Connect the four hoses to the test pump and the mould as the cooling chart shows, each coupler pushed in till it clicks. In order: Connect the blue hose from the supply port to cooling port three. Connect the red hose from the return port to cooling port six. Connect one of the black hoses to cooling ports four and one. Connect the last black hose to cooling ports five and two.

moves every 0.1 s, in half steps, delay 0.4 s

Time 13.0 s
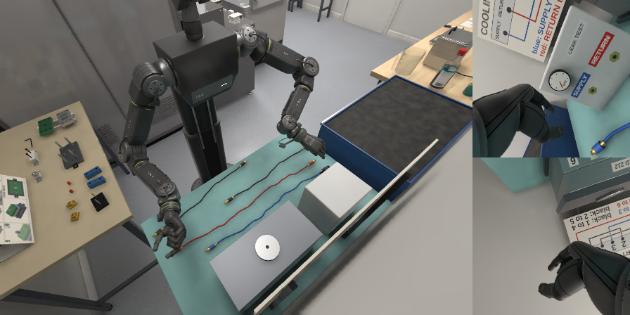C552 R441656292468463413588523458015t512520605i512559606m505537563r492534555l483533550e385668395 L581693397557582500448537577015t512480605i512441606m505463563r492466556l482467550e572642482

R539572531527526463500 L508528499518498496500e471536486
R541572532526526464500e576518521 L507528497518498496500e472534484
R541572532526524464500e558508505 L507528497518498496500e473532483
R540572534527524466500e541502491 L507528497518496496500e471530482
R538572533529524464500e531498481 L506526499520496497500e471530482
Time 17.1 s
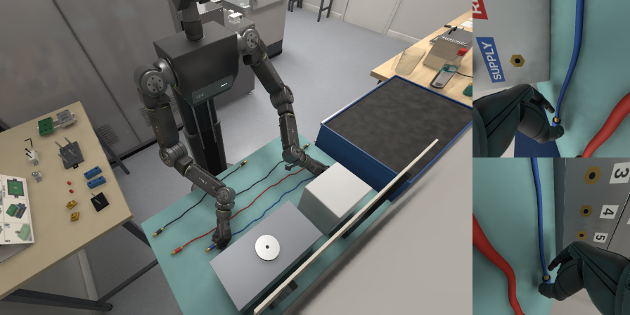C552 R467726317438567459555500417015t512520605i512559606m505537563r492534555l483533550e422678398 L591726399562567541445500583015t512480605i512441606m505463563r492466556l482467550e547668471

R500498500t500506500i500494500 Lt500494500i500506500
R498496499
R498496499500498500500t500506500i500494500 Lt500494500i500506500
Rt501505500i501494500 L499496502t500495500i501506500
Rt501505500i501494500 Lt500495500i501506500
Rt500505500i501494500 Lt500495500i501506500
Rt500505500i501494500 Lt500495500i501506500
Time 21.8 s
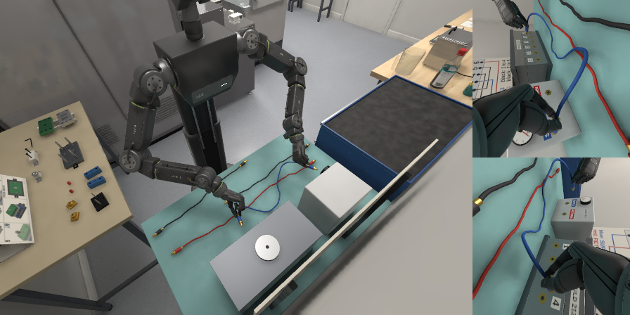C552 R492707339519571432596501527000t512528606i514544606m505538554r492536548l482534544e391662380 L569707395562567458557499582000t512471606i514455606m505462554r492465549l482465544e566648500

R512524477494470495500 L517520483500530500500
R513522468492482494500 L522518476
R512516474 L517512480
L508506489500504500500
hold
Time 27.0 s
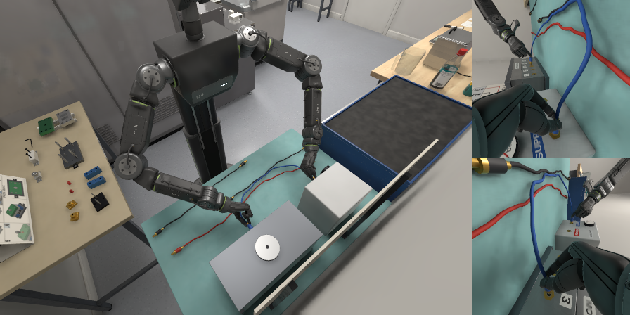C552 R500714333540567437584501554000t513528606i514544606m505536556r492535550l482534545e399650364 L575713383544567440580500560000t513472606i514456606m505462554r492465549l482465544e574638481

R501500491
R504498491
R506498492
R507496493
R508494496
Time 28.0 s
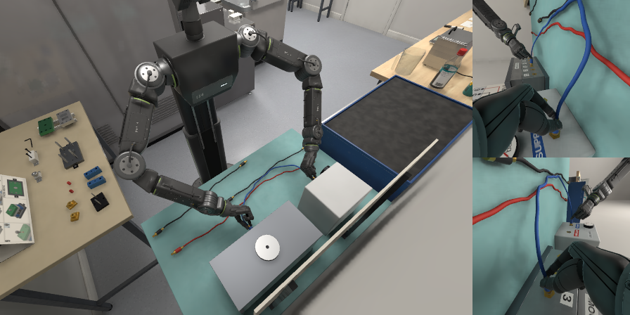C552 R501714330544567440581500559000t513528606i514544606m505536556r492535550l482534545e405641356 L575713383544567440580500560000t513472606i514456606m505462554r492465549l482465544e574638481

Rt499513496i501492497
Rt499514496i501491497m500501499r500501499
Rt499514496i502489496l501500499
Rm500501498r499501498 Lt500485496
R501498498t500517494i503484494l500501498 L501500498t501482494i503514495r499499499
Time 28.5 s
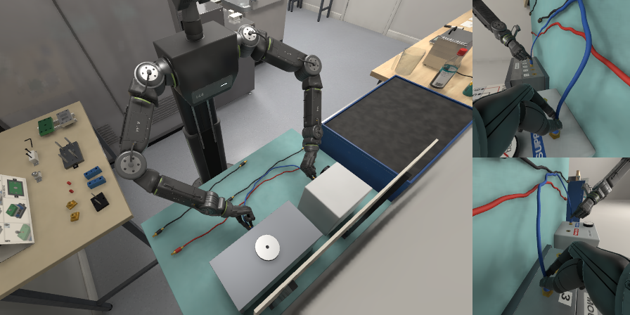C552 R502713330544567440581500559000t514528606i514545606m505536557r492535550l482534545e406639356 L575713383544567440580500560000t513472606i514456606m505462554r492465549l482465544e574638481

R504498495m500500498r500500498 L502500497t501481494m500500499
R505498494 L505500494i500515494l500500499
R507498490 L507498490i495513495m500500499r500500499
R509498487m500500499r500501499 L509500487
R512500484 L510500483
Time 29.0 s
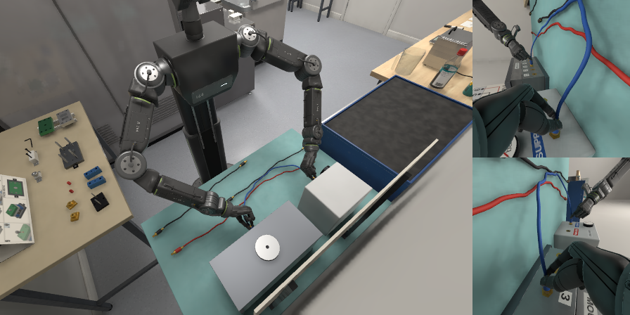C552 R502713329544567440581500559000t514530606i514546606m505538555r491536549l482534544e406639355 L575713383544567440580500560000t514471606i516455606m505462554r492465548l482465544e574638481

R513500482 L511500481i501515494
R513500482 L514500481
R513500482 L516502482
Li494512495
hold
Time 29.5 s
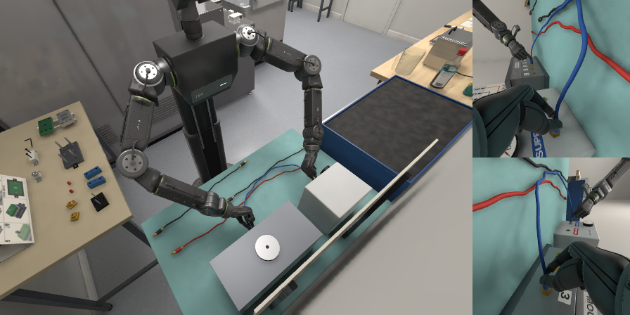C552 R503713329544567440581500559000t517531605i517547607m505538553r492536547l482535543e409637354 L576713382544567440580500560000t514471606i514456606m505462553r491464547l482465543e574637479

hold
R512502484
hold
hold
R510500483
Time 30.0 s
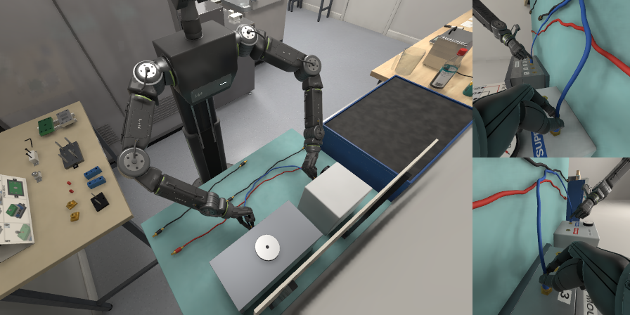C552 R503713328543568441581500559000t518531605i517547607m505538553r492537547l482535543e410636353 L577713381544567440580500560000t515471606i514457605m505462553r491464547l482465543e574637477

R508500481
R507500480
R507500480
hold
R507500487
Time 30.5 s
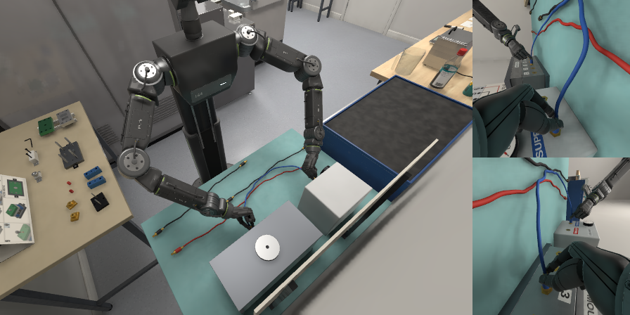C552 R503713328544568441581500559000t518531605i517547607m505538553r492537547l482535543e411636353 L577713381544567440580500559000t516471606i514457606m505462553r491464547l482465543e574637477

hold
hold
R504500495 L505500496
R500500503 L502498501
R498500506 L498498506
R497500508 L495498506
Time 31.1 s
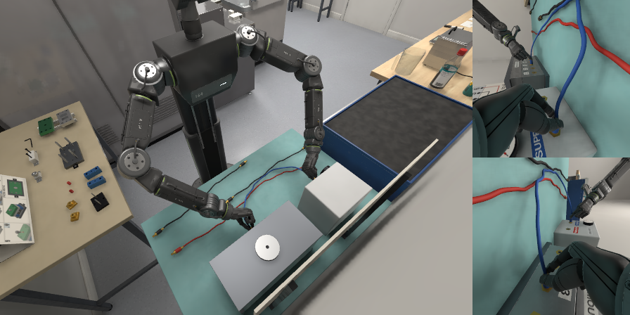C552 R503713327544568441581500559000t517531605i517547607m505538553r492537547l482535543e411635353 L577713381544567440580500559000t516471606i514457606m505462553r491464547l482465543e575637477

R495498506 L495498506
R495498506
Lt499483494i502512495
Lt499487496i501508497
Lm500500501r500500501l501500501
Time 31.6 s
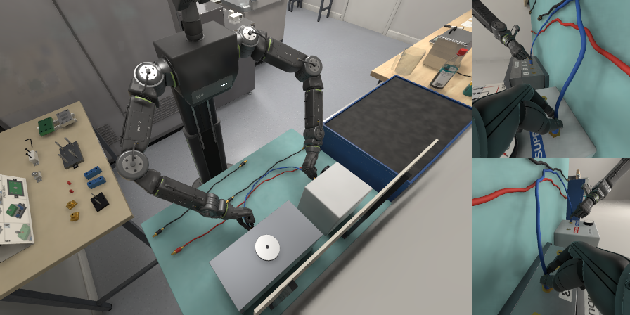C552 R503713327544567440581500559000t515531605i516547607m505538553r492537547l482535543e408637354 L576714381544567441580500560000t515471606i514456606m505462553r491464547l482465543e575637479

Lt500487496i502510496
Lt500485496i502512496
Lt500484495i502513495
Rt499513495i500484494m500500501r500499500 Lt500487496i502511496
R498498503t499504498i499494497m500499504r500500502l501499503 L499498502t500496498i501501499m500501503r500500501l500501501
R499498502t498493499i498507499m500501506r500497505l501497504 Lt499506499i499490500m500501507r500502505l501502505
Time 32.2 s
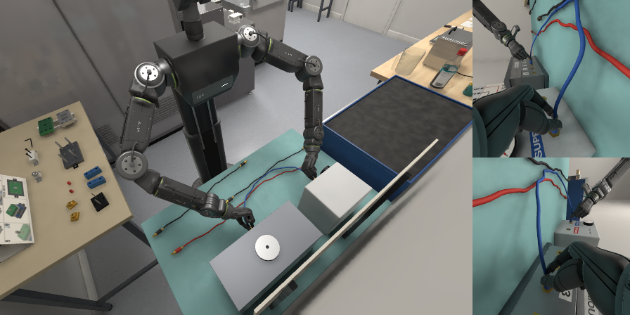C552 R503713328544567440581500559000t515531605i516547607m505538553r492537547l482535543e407638354 L576714382544567440580500560000t514471606i514455606m505462554r491464548l482465544e575637480

R498496499t498489499i498512499m500499508r500498507l500499504 L500496500t499510499i499487500m500501507r500501503l500501504
R500494500t499489500i498513499 Lt499510499i498487499m500500505
R499494502i498508499r500500504l500500501 L498494499i499493499r500500502l500500501
R494486505502500501500t500498500i499502500m500500501l500500501 L496488505t500502500l500501502
R485472511505500504500l500500501 L489476515
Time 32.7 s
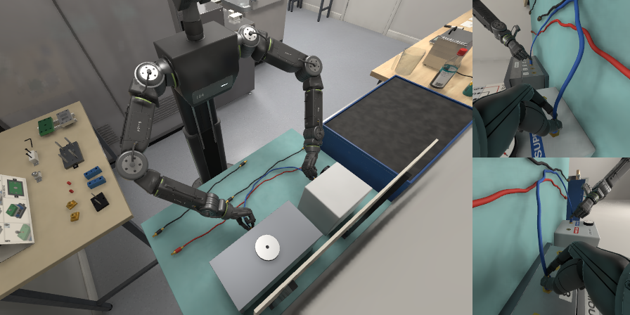C552 R502713328544567440581500559003t513528604i515549606m505537558r492534551l482533546e408638354 L576714382544567440580500560003t513473605i514450606m505464559r492466551l482467546e574637480

R469458519509506504500l500500501 L483464527500496500500r500500502
R448448521509516504500l501500502 L477454538500488500500
R433450518508526503500 L477454542500478500500
R426458506505538504500 L480460538500470500500
R429468493502546501500 L487470532500464500500
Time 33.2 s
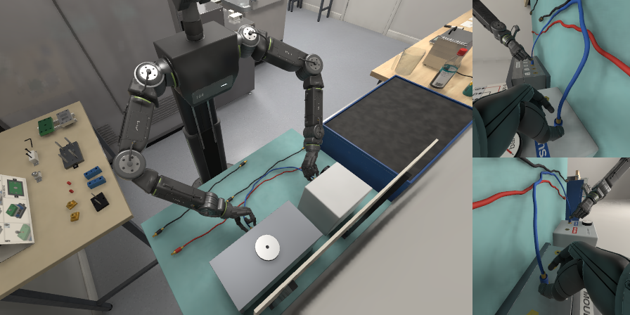C552 R501710328543569441581500559016t513520604i513559605m505536562r492534556l482533548e407636354 L576711382544567440580500560016t512481605i512441605m505463562r492466554l482468549e575636480

R431478487500550500500 L493480527500462500500
R430486481500552500500 L497486525500460500500
R429490483498552499500 L497490525498460499500
R427494482497552500500 L495492524498458499500
R426496483497552500500 L494494525498458499500
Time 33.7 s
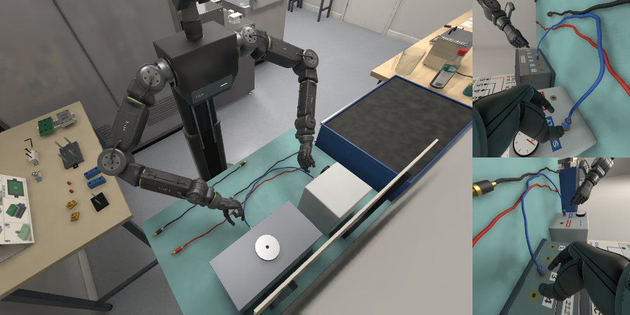C552 R489702331528573438591499541016t513520604i513559605m505536562r492534556l482533550e389643363 L572704390554567449569500573016t513480605i512441605m505463562r492466555l482468550e574637493

R425500480497552500500 L495498524498460499500
R425502480498550499500 L497502525498460499500
R427506482498550499500 L498504523500460500500
R430508481497550500500 L498508523500460500500e479530495
R430512481497552500500 L496510522500460500500
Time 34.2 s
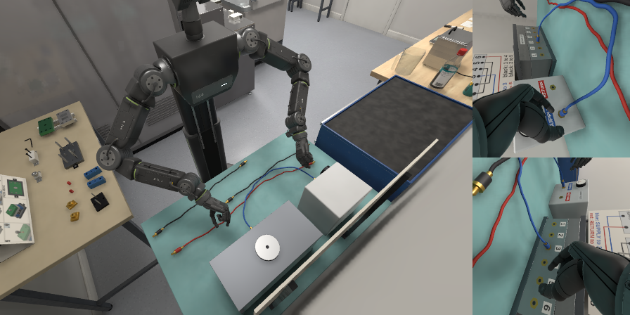C552 R472701326503573431600499503015t513520604i513559605m505536562r492534556l482533550e379652377 L572702396567568468543500590016t513480605i512441605m505463562r492466555l482468550e568646499

R431514482497552500500 L498510520500460500500
R433516483499552502500 L498512520501460498500
R437518484498550503500 L498514520501460498500
R442520485498550503500 L496516519501460498500
R446520486498550503500 L497518518500460500500
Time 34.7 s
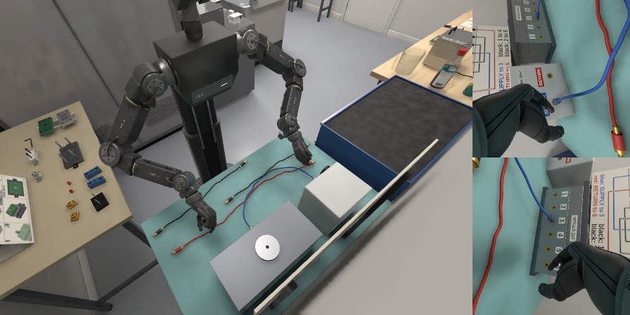C552 R457702322479572434595499469016t513520604i513559605m505536562r492534556l482533550e376657386 L572704401572568488516500599016t513480605i512441605m505463562r492466555l482468550e563653499

R451522486498550503500 L498518516500460500500
R454522489498550503500 L498518516500460500500
R461522492499548502500 L498518513500462500500e456542476
R467522494499546502500 L497516510500464500500e448546477
R474526496498538503500 L497518510501470498500e444544482
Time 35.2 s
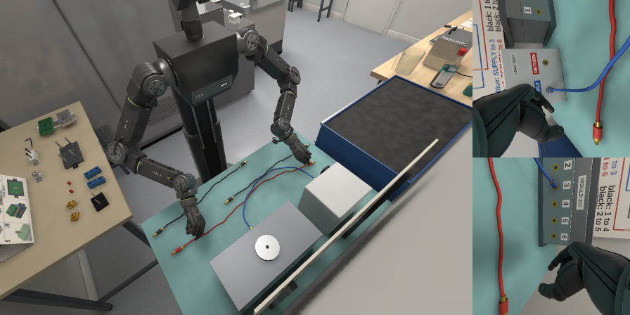C552 R445705319459571443581499441016t513520604i513559605m505536562r492534556l482533550e378662391 L572707405573568506491500600016t513480605i512441605m505463562r492466555l482468550e558659496

R478528496498528503500 L497520510501476498500e451536486
R486526499498518503500 L499520509e464524491
R492516501
hold
hold
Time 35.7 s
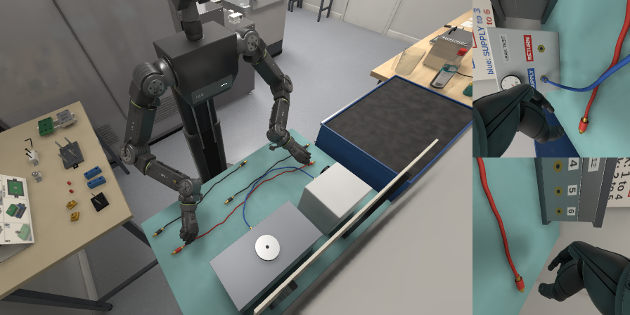C552 R437710317442570457559500419016t513520604i513559605m505536562r492534556l482533550e385668395 L572711407569568524467500594016t513480605i512441605m505463562r492466555l482468550e550667492

hold
R495514496 L505514504e489508502
R489530492 L511530508500498500500e476512505
R484548491 L517548510e475514504
R483556490 L516556512497498500500
R485552494500500503500 L516552509
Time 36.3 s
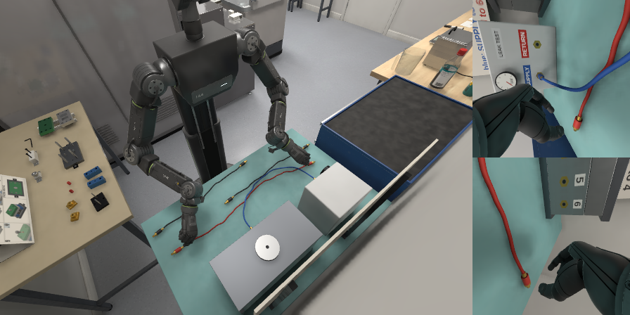C552 R436713317439569460554500416016t513520604i513559605m505536562r492534556l482533550e388670396 L572713408568568528463500593016t513480605i512441605m505463562r492466555l482468550e545670491

R489542495 L510544507
R494530498 L508532506
R496522499 L504524505
R496514502 L502514504
hold
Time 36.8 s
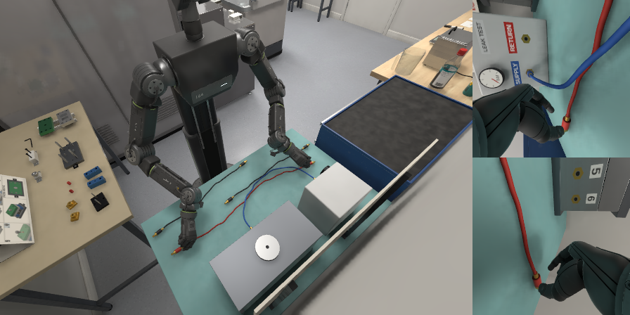C552 R433722315439568460554500416016t513520604i513559605m505536562r492534556l482533550e390671396 L575722409568568528462500592016t513480605i512441605m505463562r492466555l482468550e541672492

hold
hold
hold
hold
hold
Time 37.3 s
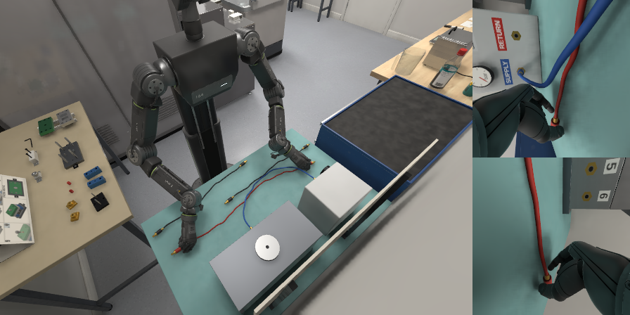C552 R432726315438568461554500416016t513520604i513559605m505536562r492534556l482533550e391671397 L576726410568568528462501592016t513480605i512441605m505463562r492466555l482468550e540673491

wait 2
R500498500t500505500i500494500 Lt500494500i500504501
R500496500500498497500 L499498502503502500500
Ri500494500 Lt500494500i500505500
Rt500504500i501494500 Lt500495500i501507500
Rt500504500i501494500 Lt500495500i501507500
Rt500504500i501494500 Lt500495500i501506500
Rt500504500i501494500 Lt500495500i501507500
Rt500504500i501494499 Lt500494499i501507499
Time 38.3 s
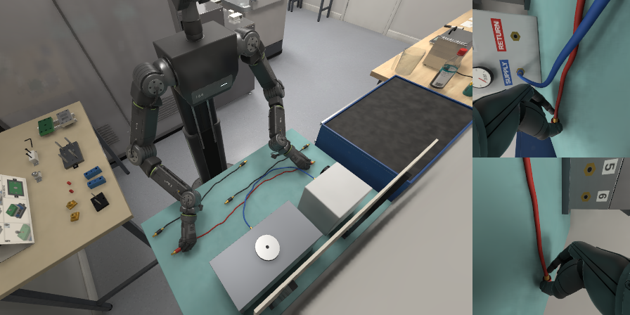C552 R432726314439569460555500416008t513524604i513553606m505536562r492534556l482533550e391671397 L576726410568568528463500593007t513474605i513445606m505463562r492466555l482468550e541673491

Rt500502499i500496498 L500498503
R497500500t501506498i501493497m500500498r500500498l500500498 Lt501489497i502512496m500500498r500500498l501499498
Rt501507497m500500497 Lm500500497
R499498502t501507498i501492498r500500497l500500498 Li501511496r500500498
R500494503m500500497l500500498 L499494502m500500497r500500498l500500498
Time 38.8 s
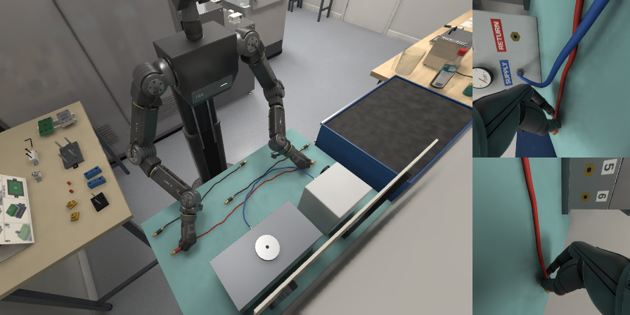C552 R432726314440569460555500416001t513528605i514546606m505536562r492534556l482533550e390671397 L576726410568568528463500593000t512470605i514452607m505463562r492466555l482468550e541673491

R502486504i501492497m500500497r500500498 L497488500
R504474505t501508498r500500498l500500498 L496476499m500500497r500500498l500500498
R505462506i502492497m500500497r500500498 L493464500
R507456507r500500498l500500498 L491456499m500500497r500500498l500499498
R507456507r500501498l500501498 L490456497
